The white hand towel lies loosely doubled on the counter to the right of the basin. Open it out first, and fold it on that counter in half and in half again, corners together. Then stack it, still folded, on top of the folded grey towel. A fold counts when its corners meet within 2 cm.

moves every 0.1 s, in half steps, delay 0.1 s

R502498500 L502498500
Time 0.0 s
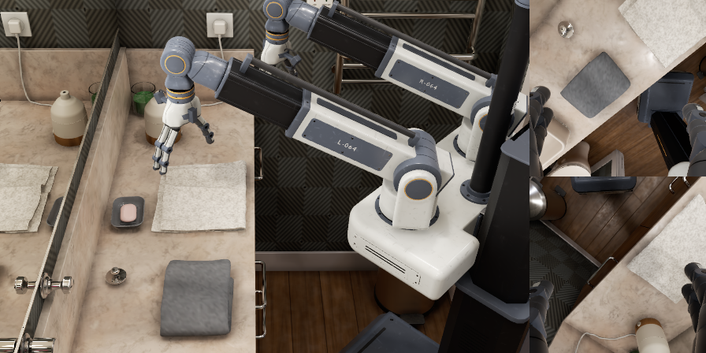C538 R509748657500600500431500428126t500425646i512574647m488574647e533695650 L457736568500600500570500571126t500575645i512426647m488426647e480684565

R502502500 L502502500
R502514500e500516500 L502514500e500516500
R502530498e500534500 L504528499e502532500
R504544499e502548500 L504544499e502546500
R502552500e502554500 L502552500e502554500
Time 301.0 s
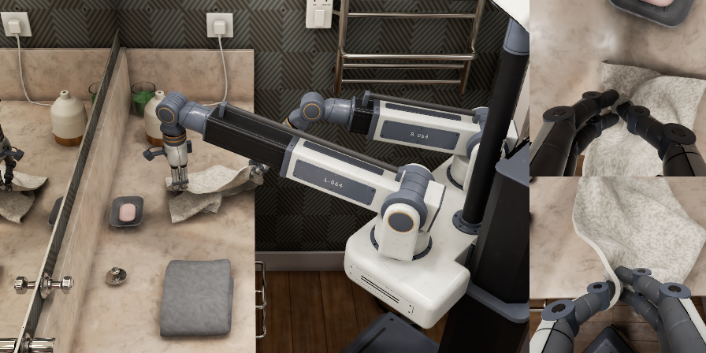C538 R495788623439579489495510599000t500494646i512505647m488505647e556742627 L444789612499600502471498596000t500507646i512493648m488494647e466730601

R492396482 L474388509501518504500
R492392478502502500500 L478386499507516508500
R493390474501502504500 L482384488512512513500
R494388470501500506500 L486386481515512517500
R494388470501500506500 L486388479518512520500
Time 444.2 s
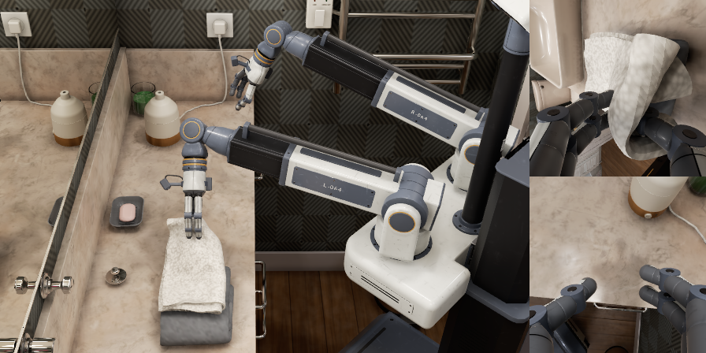C538 R482776686453588501483489598042t500470645i512529647m488529647e533728674 L460784554501574433499567574005t500515646i512492645m488494647e483740585

L504428444524500501500
L507430440522500501500
L505436436522500501500
L504442431520500500500
L505446429518500502500
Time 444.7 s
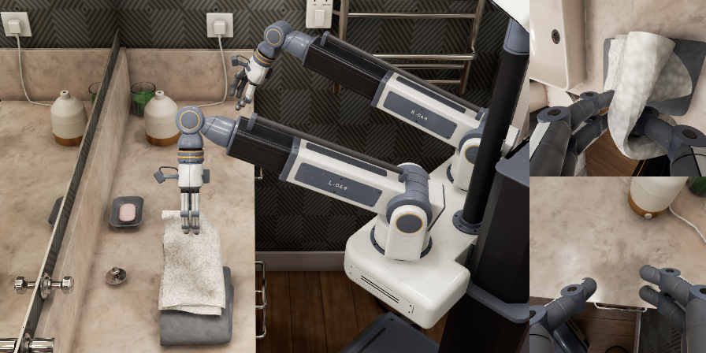C538 R482776686453588501483489598042t500470645i512529647m488529647e533728674 L460768539500587450499550587005t500516646i512493645m488494647e484721564

L505448427516500501500
L506450426516500499500
L504454425516500499500i500521489
L505464429514498501500
L506476434512498501500
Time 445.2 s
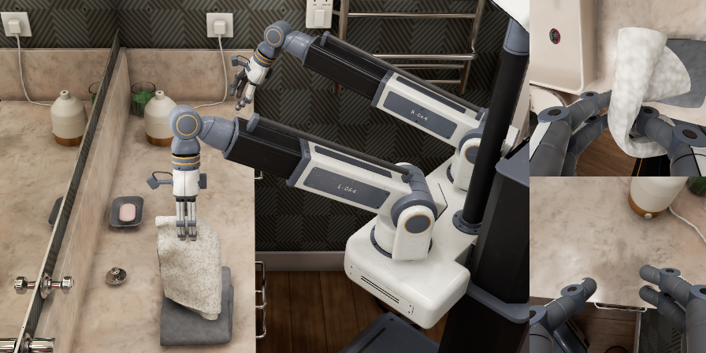C538 R482776686453588501483489598042t500470645i512529647m488529647e533728674 L461756521500593464499536593005t500516646i512493645m488495646e483708542

L505484438510500500500
L505488438508500502500
L505492438508500502500
L505494440508500502500
L503494446508500500500
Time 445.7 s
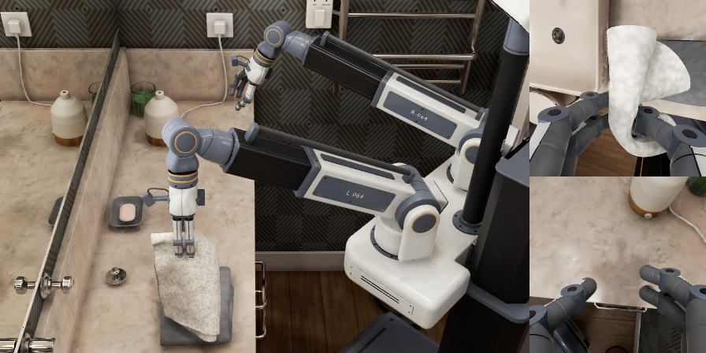C538 R482776686453588501483489598042t500470645i512529647m488529647e533728674 L461753505500596473498527596005t500516646i512493645m488495646e483705525

L503494456
L503494474502500500500
hold
hold
hold
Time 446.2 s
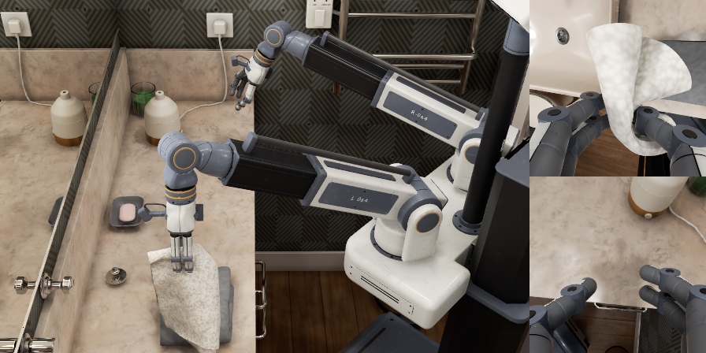C538 R482776686453588501483489598042t500470645i512529647m488529647e533728674 L461753497500597475498525597005t500516646i512493645m488495646e483704519

hold
hold
L502498500502500500500
hold
hold
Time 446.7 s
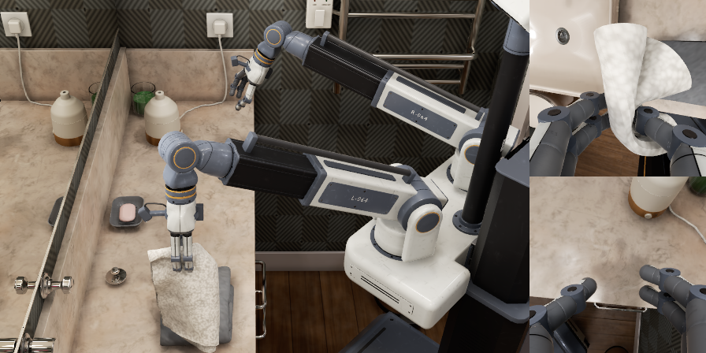C538 R482776686453588501483489598042t500470645i512529647m488529647e533728674 L461753497500597476498524597005t500516646i512493645m488495646e483704518

hold
hold
hold
hold
hold
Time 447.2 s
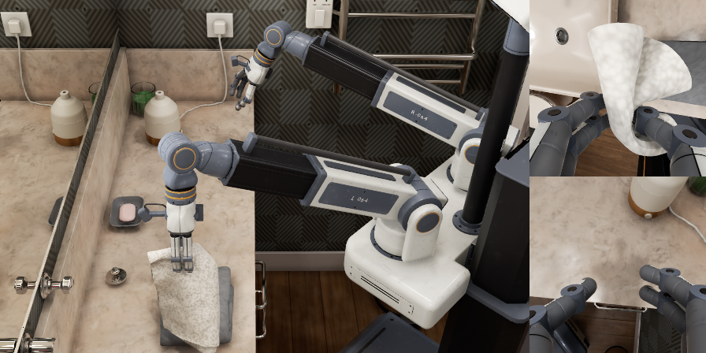C538 R482776686453588501483489598042t500470645i512529647m488529647e533728674 L461753497500597476498524597005t500516646i512493645m488495646e483704518

hold
hold
hold
hold
hold
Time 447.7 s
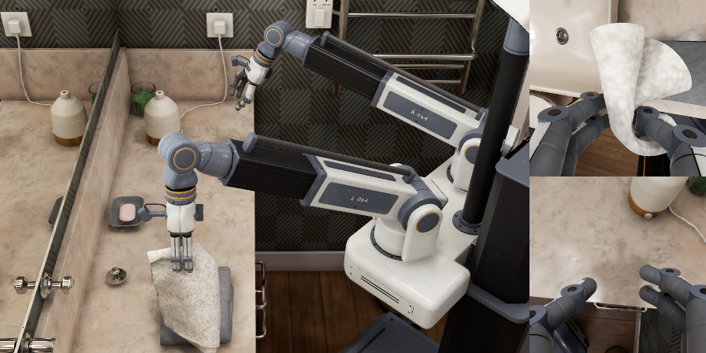C538 R482776686453588501483489598042t500470645i512529647m488529647e533728674 L461753497500597476498524597005t500516646i512493645m488495646e483704518

hold
hold
hold
hold
hold
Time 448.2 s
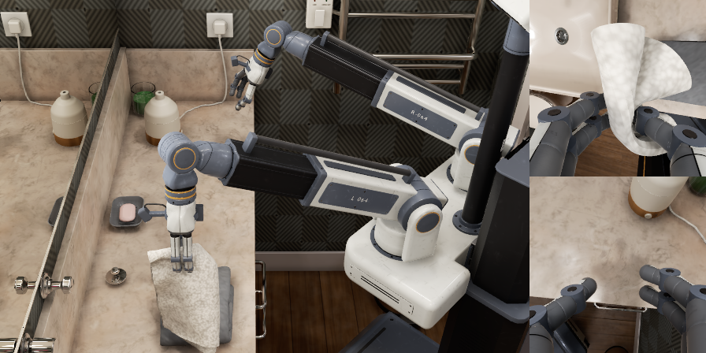C538 R482776686453588501483489598042t500470645i512529647m488529647e533728674 L461753497500597476498524597005t500516646i512493645m488495646e483704518

hold
hold
L502498509488500499500
L503502517474500499500
L503506523465500499500
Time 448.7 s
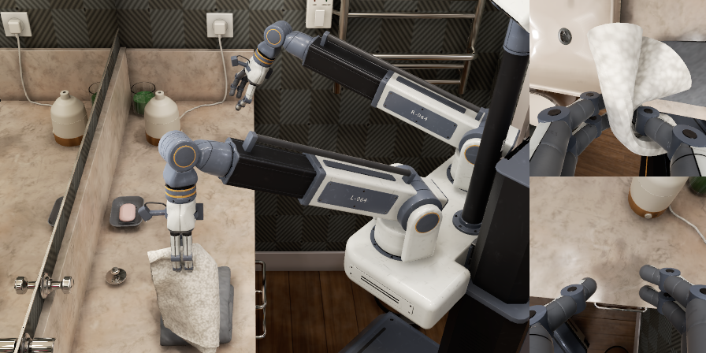C538 R482776686453588502483489598042t500470645i512529647m488529647e533728674 L461753498500596471499529596005t500516646i512493645m488495646e483705520

L501506523464500498500
L501506523464500498500
L501506523463500500500
L501506523463500500500t500467480
L501506523462500498500i500522488
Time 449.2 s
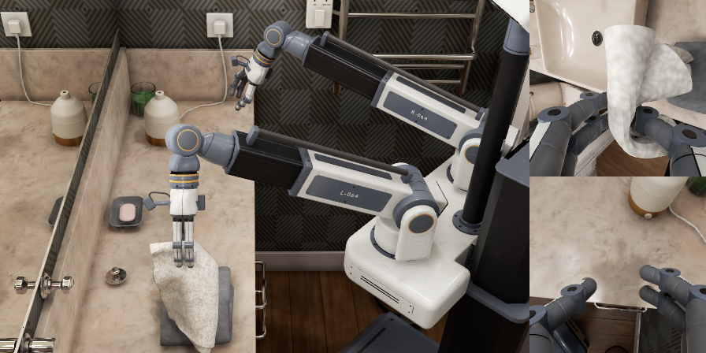C538 R482776686453588502483489598042t500470645i512529647m488529647e533728674 L461755503501579439499561579005t500515646i512492646m488494647e484716543

L502506521462500498500
L502508521464500498500
L502508521463500500500
L502506521463500500500t500468481
L502506519467500499500
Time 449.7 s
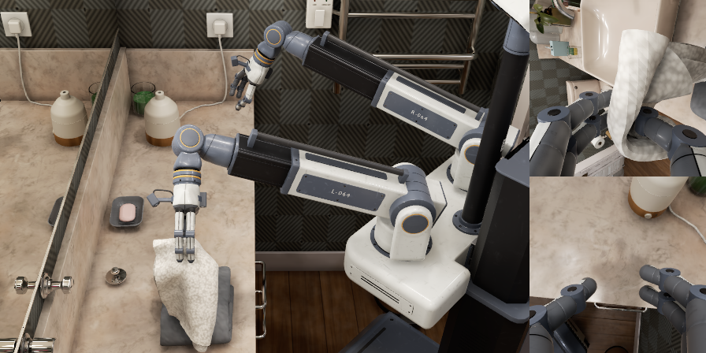C538 R482776686453588502483489598042t500470645i512529647m488529647e533728674 L461757508501555416499584555004t500514645i512492646m488493647e484730558

L501504515474500499500
L502502509484500499500
hold
hold
hold
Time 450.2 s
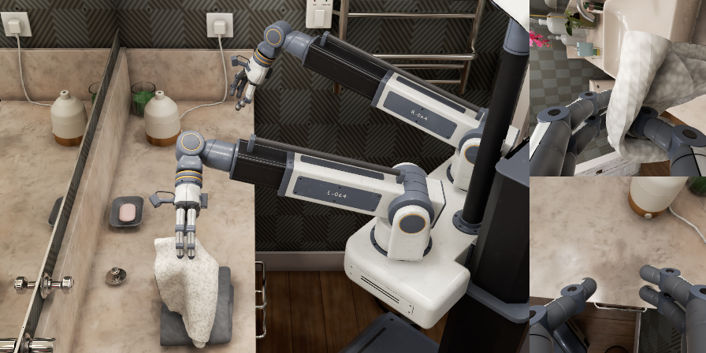C538 R482776686453588501483489598042t500470645i512529647m488529647e533728674 L461758510501544410499590544004t500514645i512492646m488493647e484736562

hold
hold
hold
hold
hold
